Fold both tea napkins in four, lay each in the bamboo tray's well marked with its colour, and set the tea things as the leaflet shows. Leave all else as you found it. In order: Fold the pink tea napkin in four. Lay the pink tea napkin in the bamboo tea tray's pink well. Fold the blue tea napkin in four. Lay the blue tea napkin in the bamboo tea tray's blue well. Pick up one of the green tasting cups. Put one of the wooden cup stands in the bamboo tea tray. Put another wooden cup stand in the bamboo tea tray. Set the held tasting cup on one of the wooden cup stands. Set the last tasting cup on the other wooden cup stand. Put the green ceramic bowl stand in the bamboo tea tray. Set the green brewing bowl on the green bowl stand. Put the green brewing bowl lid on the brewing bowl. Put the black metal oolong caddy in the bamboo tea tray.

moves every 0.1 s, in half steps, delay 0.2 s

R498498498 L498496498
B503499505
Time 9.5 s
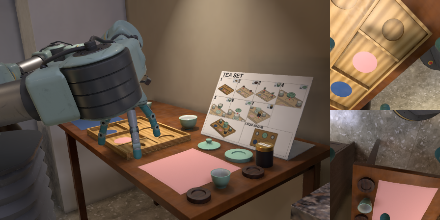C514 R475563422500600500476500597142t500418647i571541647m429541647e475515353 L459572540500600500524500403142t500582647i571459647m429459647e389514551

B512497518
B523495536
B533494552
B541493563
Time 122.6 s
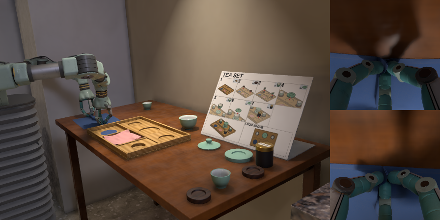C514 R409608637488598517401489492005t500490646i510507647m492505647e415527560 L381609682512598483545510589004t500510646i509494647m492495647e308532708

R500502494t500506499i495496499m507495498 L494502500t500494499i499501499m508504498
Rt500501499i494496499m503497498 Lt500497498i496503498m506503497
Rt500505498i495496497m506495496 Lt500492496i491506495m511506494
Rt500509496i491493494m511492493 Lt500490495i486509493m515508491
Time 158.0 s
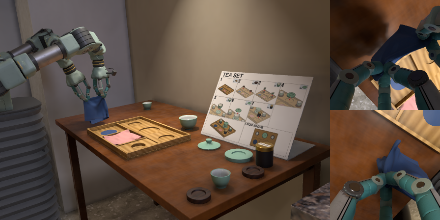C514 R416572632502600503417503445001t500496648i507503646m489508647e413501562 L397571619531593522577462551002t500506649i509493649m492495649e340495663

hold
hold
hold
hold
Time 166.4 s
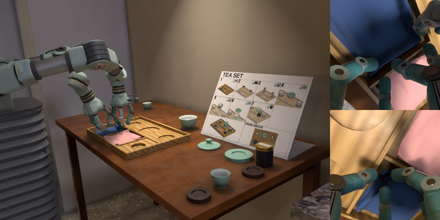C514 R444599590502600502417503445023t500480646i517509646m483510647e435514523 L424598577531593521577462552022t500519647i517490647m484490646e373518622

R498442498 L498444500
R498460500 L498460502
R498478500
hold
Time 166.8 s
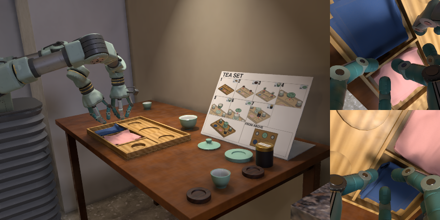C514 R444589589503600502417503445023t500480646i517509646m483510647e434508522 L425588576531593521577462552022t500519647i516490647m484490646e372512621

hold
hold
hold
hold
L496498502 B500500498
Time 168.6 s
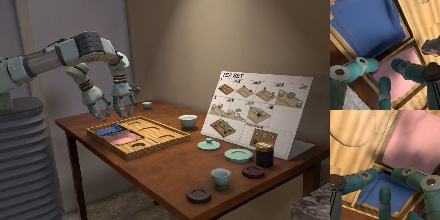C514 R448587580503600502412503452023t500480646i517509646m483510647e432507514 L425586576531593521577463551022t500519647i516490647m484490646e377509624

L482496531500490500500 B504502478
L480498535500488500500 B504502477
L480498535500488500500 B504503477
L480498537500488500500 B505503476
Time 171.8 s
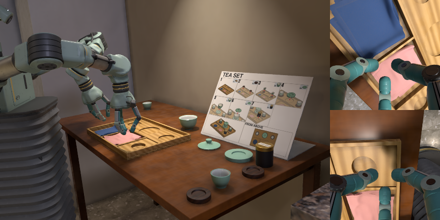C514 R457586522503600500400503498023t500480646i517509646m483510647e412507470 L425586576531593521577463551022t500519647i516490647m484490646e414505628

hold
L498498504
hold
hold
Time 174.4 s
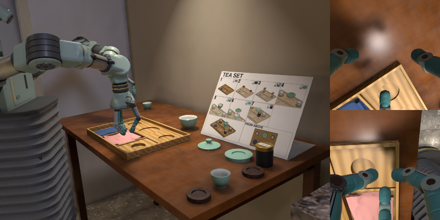C514 R457586521503600500400503499023t500480646i517509646m483510647e411507469 L443579653521597513581475554082t500549647i542476647m458476647e376509689

L536504608498500504500
L538506606498500504500e512508495
L540508603500500504500
L544512599500500504500
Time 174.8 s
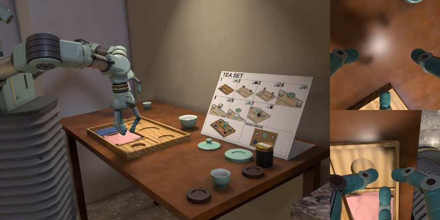C514 R457586521503600500400503499023t500480646i517509646m483510647e411507469 L449581672518598511581478554082t500549647i542476647m458476647e373512692

L545518593
L543524583500498502500
L540528571
L531526556500500500500
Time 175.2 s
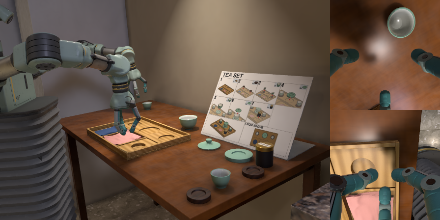C514 R457586521503600500400503499023t500480646i517509646m483510647e411507469 L456583689515598510582482554082t500549647i542476647m458476647e377514690

L524520539500500500500
L513510523
hold
hold
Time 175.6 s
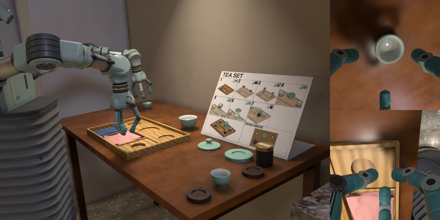C514 R457586521503600500400503499023t500480646i517509646m483510647e411507469 L462588700514598510582483555082t500549647i542476647m458476647e384518686

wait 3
L498494496
hold
L498494494
hold
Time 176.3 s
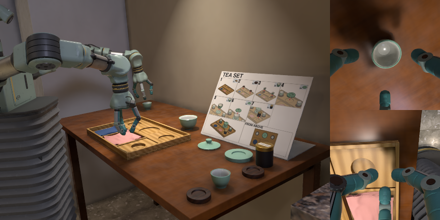C514 R457586521503600500400503499023t500480646i517509646m483510647e411507469 L463589702515598510582482555082t500549647i542476647m458476647e385519685

hold
hold
L500514502
L502534506
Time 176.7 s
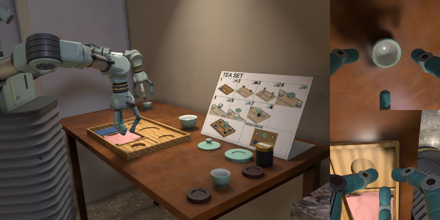C514 R457586521503600500400503499023t500480646i517509646m483510647e411507469 L463589701515598510582482555082t500549647i542476647m458476647e385519685

L506552508
L508556508
L508552506
L504546506
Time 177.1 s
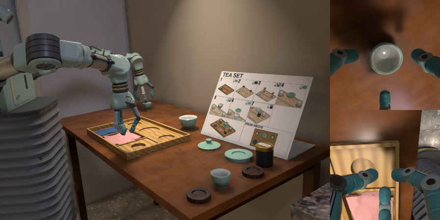C514 R457586521503600500400503499023t500480646i517509646m483510647e411507469 L464595702514598510582483555082t500549647i542476647m458476647e387522684

L502536504
L500526504
hold
L498504500
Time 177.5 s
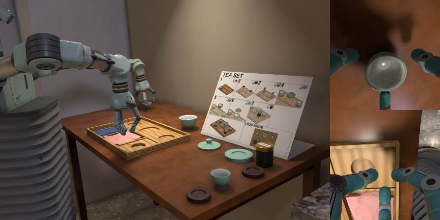C514 R457586521503600500400503499023t500480646i517509646m483510647e411507469 L466603704514598510582483555082t500549647i542476647m458476647e389527682

hold
hold
hold
Lt500495500i496502500m504502500
hold
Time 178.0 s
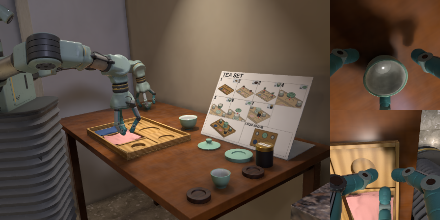C514 R457586521503600500400503499023t500480646i517509646m483510647e411507469 L466605704515598510582482555082t500549647i542476647m458476647e390529682

Lt500495500i496502500m504502500
Lt500495500i496503500m504503500
Lt500495500i496503500m505503500
Lt500495500i495503500
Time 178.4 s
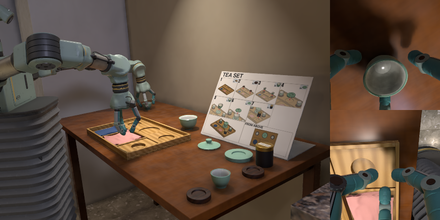C514 R457586521503600500400503499023t500480646i517509646m483510647e411507469 L466605704515598510582482555073t500544647i539477647m461477647e390529682

Lt500494500i495503500m505503500
Lt500494500i495503500m505503500
Lt500494500i495503500m505503500
Lt500494500i495503500m505503500
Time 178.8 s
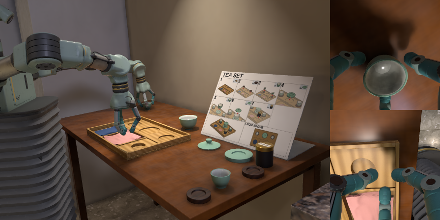C514 R457586521503600500400503499023t500480646i517509646m483510647e411507469 L466605704515598510582482555060t500537647i533481647m466481647e390529682

Lt500494500i495503500m505503500
Lt500499500i495503500m501501500
Lt500496498i495503498m505503498
Lt500493497i491505496m510505496
Lt500490497i490506496m512506496
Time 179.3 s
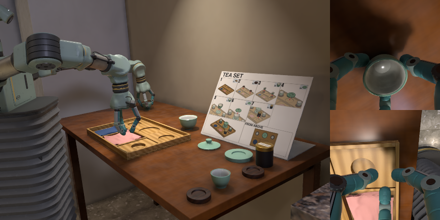C514 R457586521503600500400503499023t500480646i517509646m483510647e411507469 L466605704515598510582482555051t500532647i529483648m470483648e390529682

hold
Lt500492498
Lm510507497
L496492498
L494476496
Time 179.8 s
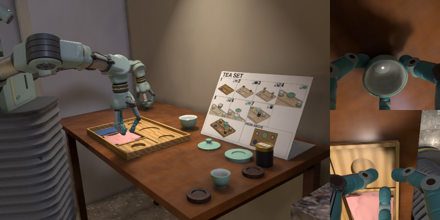C514 R457586521503600500400503499023t500480646i517509646m483510647e411507469 L466605704515598510582482555048t500531647i528484646m471483647e390529682

L492456496
L487434487
L477420479
L464416464
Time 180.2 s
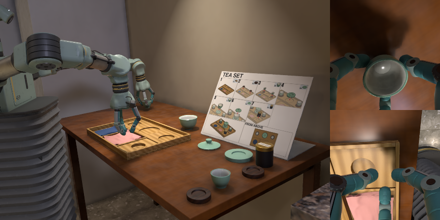C514 R457587521503600500400503499023t500480646i517509646m483510647e411507469 L466601704515598510582482555048t500531647i528484646m471483647e389527682

L453422451
L447438443
L446454437
L444468433
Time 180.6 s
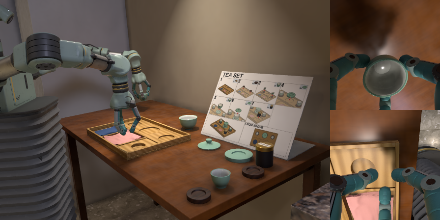C514 R457586521503600500400503499023t500480646i517509646m483510647e411507469 L460588698515598510582482555048t500531647i528484646m471483647e382519687

L442474426
L439476422
L437478418
L435482418
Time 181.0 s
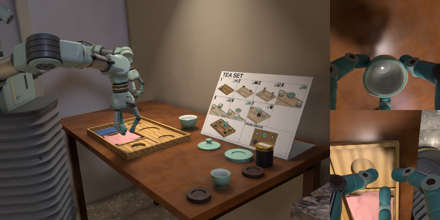C514 R457586521503600500400503499023t500480646i517509646m483510647e411507469 L451583687515598510582482555048t500531647i528484646m471484647e374514692

L435484418
L435488420
L435492420
L435496422
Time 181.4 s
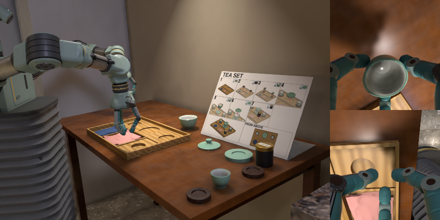C514 R457586521503600500400503499023t500480646i517509646m483510647e411507469 L441580673515598510582482555048t500531647i528484646m471484647e368513695

L434498424
L434498424
L434496424
L434496424
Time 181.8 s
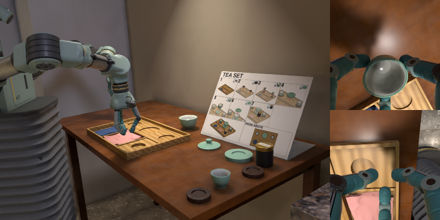C514 R457586521503600500400503499023t500480646i517509646m483510647e411507469 L430580661515598510582482555048t500531647i528484646m471484647e365513696

L436498426
L440498432
L445498441
L457496453
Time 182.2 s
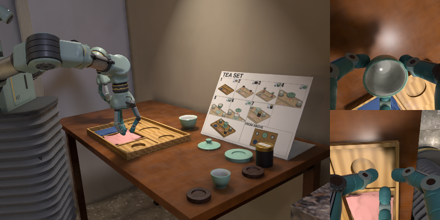C514 R457586521503600500400503499023t500480646i517509646m483510647e411507469 L420580648515598510582482555048t500531647i528484646m471484647e366512696

L466498464
hold
L491496489
L496496496
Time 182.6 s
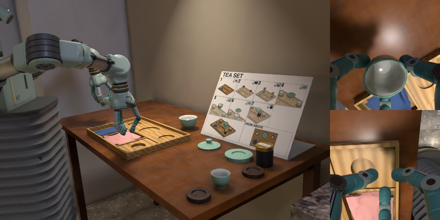C514 R457586521503600500400503499023t500480646i517509646m483510647e411507469 L413580640515598510582482555048t500531647i528484646m471484647e368512694

hold
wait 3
L500496498 B500499501
L502496498500502500500 B500499502
B500498504
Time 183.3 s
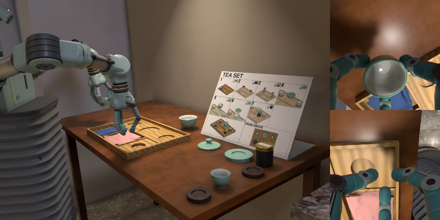C514 R457586521503600500400503499023t500480646i517509646m483510647e411507469 L412580640515598510582482555048t500531647i528484646m471484647e369511694

L502498496 B500497505
L504498496500502500500 B500497506
L506498496500504500500 B500497506
L508496496 B501496507
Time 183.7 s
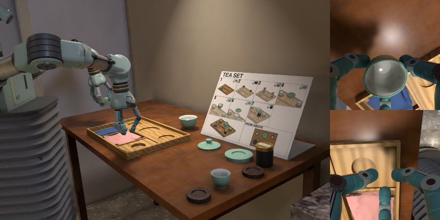C514 R457586521503600500400503498023t500480646i517509646m483510647e412507470 L412580640515598510582482555048t500531647i528484646m471484647e368511693

L508496498500504500500 B501495509
L510496497500504500500 B500494510
L510498495500506500500 B500494510
L510496495500506500500 B500494511
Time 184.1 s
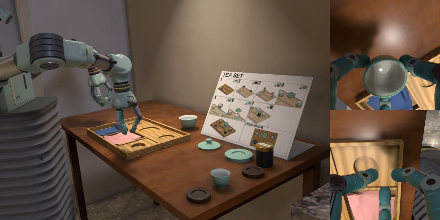C514 R458586523503600500400503496023t500480646i517509646m483510647e414507470 L412580640514598510582483555048t500531647i528484646m471484647e366511692

L512496495500506500500 B501493512
L514498497500506500500 B501492513
L516498495500506498500 B501492514
L516496493500508498500 B500492515
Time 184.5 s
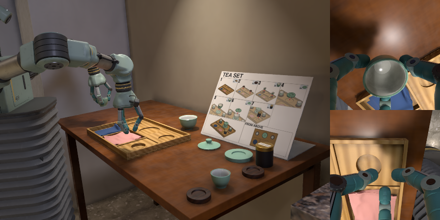C514 R459586524503600500400503493023t500480646i517509646m483510647e417507470 L412580640514599510582483555048t500531647i528484646m471484647e363511691

L516496495500508498500 B500492516
L516496495500508500500 B501491517
L518496495500508500500 B501490518
L522498493500508500500 B501490518
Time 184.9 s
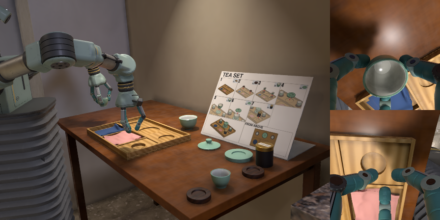C514 R461587527503600500401503489023t500480646i517509646m483510647e420507471 L412580640515598509582482555048t500531647i528484646m471484647e360511688

L523496491500508500500 B501489519
L522496493500510500500 B501489520
L522496493500510500500 B500489521
L524496493500510500500 B500489521
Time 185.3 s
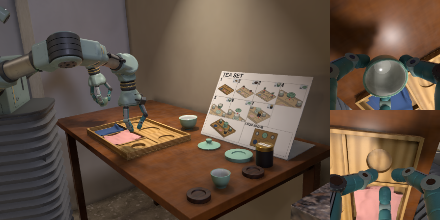C514 R463586530503600501401503484023t500480646i517509646m483510647e425507472 L412580640515598509581483555048t500531647i528484646m471484647e356510685

L524496493500510498500 B501488521
L526496494500510498500 B501487522
L527498492502512500500e525490487 B501487523
L527498492502512500500 B501487524
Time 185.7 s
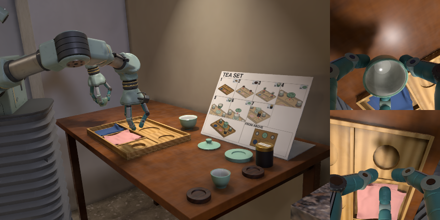C514 R465586534503600501403503478023t500480646i517509646m483510647e431507474 L412580640514599509581483555048t500531647i528484646m471484647e352510681

L527496492500512500500 B501487524
L528496494500512500500 B501486524
L528496494500512500500 B501486524
L529498492500512500500 B501486525
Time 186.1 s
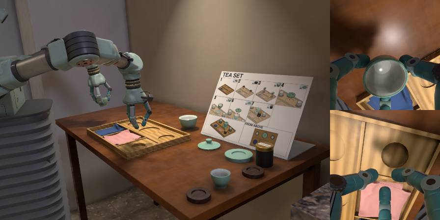C514 R467587539503600501404503471023t500480646i517509646m483510647e437507477 L412580640514598510582483555048t500531647i528484646m471484647e348509676

L531498492500512498500 B501486526
L531498492500512498500 B502486526
L531496492500512498500 B502486526
L533496492500512500500 B501485526
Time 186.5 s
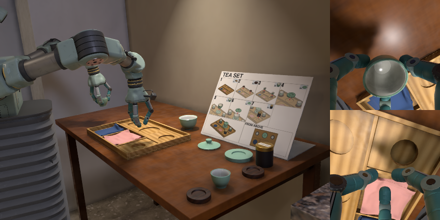C514 R469586544503600501407503465023t500480646i517509646m483510647e443507479 L411580640514599510581483555048t500531647i528484646m471484647e344508671

L531496492500512500500 B501485527
L531496490500514500500 B501485527
L531496492500514500500 B501485527
L532498494500512500500 B501485526
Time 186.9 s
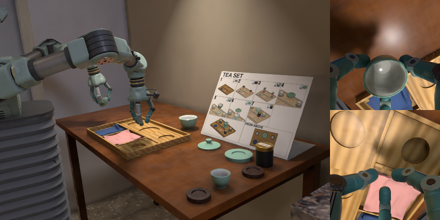C514 R470587549503600501409503458023t500480646i517509646m483510647e449507483 L412580640514598510581483556048t500531647i528484646m471484647e341508665

L533496492500512500500 B501485527
L533496492500512498500 B501485527
L531496492500514498500 B501485527
L531496492502514498500 B502485526
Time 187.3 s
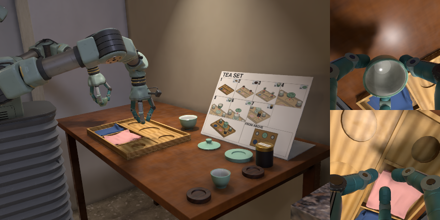C514 R471586554503600502413503451023t500480646i517509646m483510647e456507487 L411580640514599509581483556048t500531647i528484646m471484647e338508659

L531498492502514500500 B502485527
L533498492500512500500 B501486527
L533498492500512500500 B501486526
L531496492500512500500t500491497i491506497m509507497 B501486525
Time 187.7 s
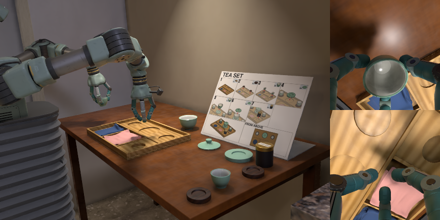C514 R472586560503600502417503444023t500480646i517509646m483510647e462507492 L411580640515598510581482555048t500531647i528484646m471484647e336508653

L529496492500512500500 B501485526
L531496492500512500500 B501486526
L529498492500512500500 B501486525
L529498492500512500500 B501487524
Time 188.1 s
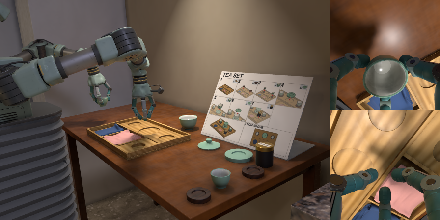C514 R472586565502600502421503438023t500480646i517509646m483510647e467507496 L411580640514598510581483556048t500531646i528484646m471484647e334508647

L529498492500512500500 B501486524
L528496494500512498500 B501487524
L529496492500512498500 B501487523
L526496494500510498500 B501488523
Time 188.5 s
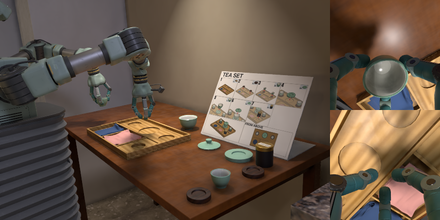C514 R472586571502600502426503433023t500480646i517509646m483510647e471507501 L411580640514599510581483556048t500531646i528484646m471484647e334508641

L524496493500510500500 B501487522
L524498493502510500500 B501488522
L524498493502510500500 B501488521
L524498493500510500500 B501489520
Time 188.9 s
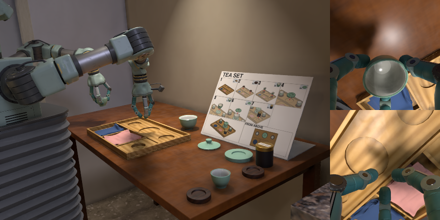C514 R471586575502600502431503428023t500480646i517509646m483510647e475507506 L411580640515598510581482556048t500531646i528484646m471484647e333509636

L522496493500510500500 B501489519
L522496493500510500500 B501490519
L520496493500508500500 B501490518
L520498495500508500500 B500490517
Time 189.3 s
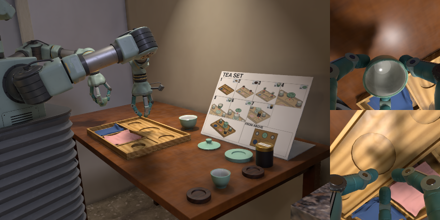C514 R471587579502600502435503424023t500480646i517509646m483510647e479507511 L411580640514598510581483556048t500531646i528484646m471484647e333509632

L518498495500508500500 B500491516
L518496495500508500500 B501492516
L516496493500508498500 B501492515
L516498497500506498500 B501492514
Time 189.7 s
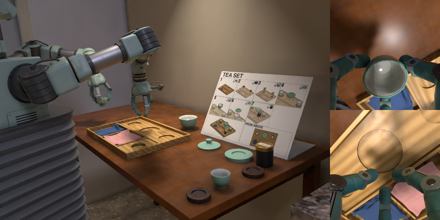C514 R470587583502600503439503421023t500480646i517509646m483510647e481507515 L411580640514599510581483556048t500531646i528484646m471484647e333509628

L514498495500506500500 B500493513
L514496495500506500500 B500493512
L512496495500506500500 B500494511
L510496495 B501494510
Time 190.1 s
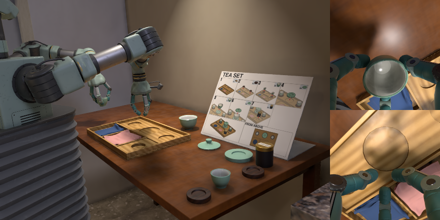C514 R469587586502600503442503419023t500480646i517509646m483510647e483507518 L411580641515598510581482556048t500531646i528484646m471484647e333510625

L510498497500504500500 B501495509
L508498496500504500500 B500495508
L508498496 B500496507
L506496496502504500500 B500497506
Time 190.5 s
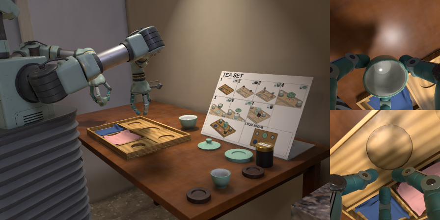C514 R468586588502600503444503417023t500480646i517509646m483510647e485507521 L411580640515598510581483556048t500531646i528484646m471484647e334510622

L504496496 B500497505
L504498498 B500498504
B500498503
B500499502
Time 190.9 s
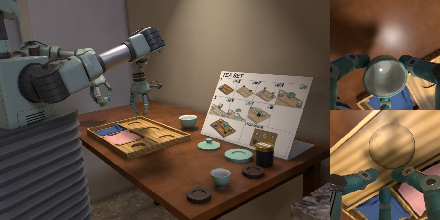C514 R468586589502600503446503416023t500480646i517509646m483510647e485507522 L411580640514598510582483555048t500531646i528484646m471484647e334510621

hold
L498496498500502500500
L498496498
hold
